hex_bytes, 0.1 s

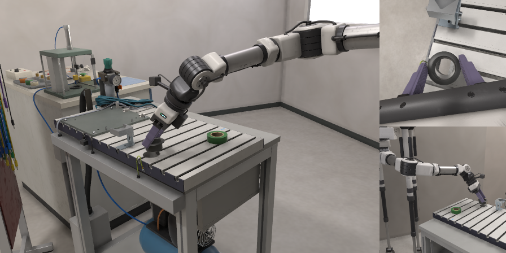R -112 333 833, -55 82 19, 32 0 95, 59. Camera 1172, -1 34 94, 100 3 0

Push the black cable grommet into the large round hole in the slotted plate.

8027FF8248037D97FE903
